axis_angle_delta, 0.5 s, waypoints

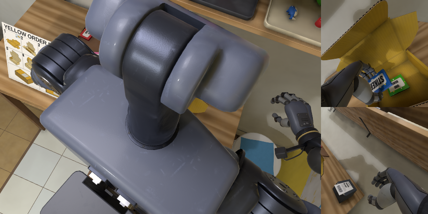R 450 -223 1109, 40 35 -85, 63 57 53, 30, tips 15 24 124, 21 69 125, 4 70 125, -12 70 122, -28 72 109. L 264 144 920, 0 0 -100, -95 -31 0, 50, tips 15 -13 125, 21 -78 125, 4 -79 126, -13 -77 122, -27 -75 109. Base. Camera -58 -62 1812, 36 18 -91, 59 -80 8

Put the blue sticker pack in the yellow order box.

right position: 0.0 0.0 0.0; thumb: 0.0 0.0 0.0; index: 0.0 0.0 0.0; middle: 0.0 0.0 0.0; ring: 0.0 0.1 0.0; little: 0.0 -0.1 0.0
left position: 1.2 -3.4 -8.3; rotation: -0.09 -0.01 -1.00 5.5; gripper: 3.5; thumb: 0.0 -1.0 -0.1; index: 0.0 0.6 0.0; middle: 0.0 0.4 -0.1; ring: 0.0 0.2 0.0; little: 0.0 0.0 0.0
base: 0.0 0.0 0.0
